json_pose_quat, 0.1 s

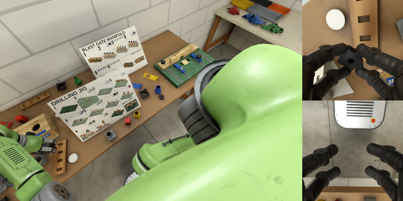R 119 -61 158, 0 0 -100, -5 100 0, 37, tips 18 -27 146, 18 27 146, -18 26 147, -18 -26 146. L 489 276 131, -4 -12 -99, 50 85 -13, 11, tips 19 12 145, 18 -15 146, -18 -10 145, -18 12 145. Base. Camera 84 -41 816, 40 -31 -86, -61 -79 0
{"right": {"position": [0.119, -0.061, 0.158], "rotation": [0.000, -0.026, 1.000, 0.001], "gripper": 0.037, "thumb": [0.018, -0.027, 0.146], "index": [0.018, 0.027, 0.146], "middle": [-0.018, 0.026, 0.147], "ring": [-0.018, -0.026, 0.146]}, "left": {"position": [0.489, 0.276, 0.131], "rotation": [0.005, -0.261, -0.963, 0.065], "gripper": 0.011, "thumb": [0.019, 0.012, 0.145], "index": [0.018, -0.015, 0.146], "middle": [-0.018, -0.010, 0.145], "ring": [-0.018, 0.012, 0.145]}, "base": [0.000, 0.000, 0.000]}

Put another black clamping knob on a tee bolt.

{"right": {"ring": [-0.018, -0.027, 0.146]}, "left": {"position": [0.477, 0.234, 0.123], "rotation": [-0.016, -0.082, -0.995, 0.054], "gripper": 0.000, "thumb": [0.018, 0.004, 0.142], "index": [0.019, 0.006, 0.136], "middle": [-0.017, -0.001, 0.142], "ring": [-0.017, -0.003, 0.139]}}
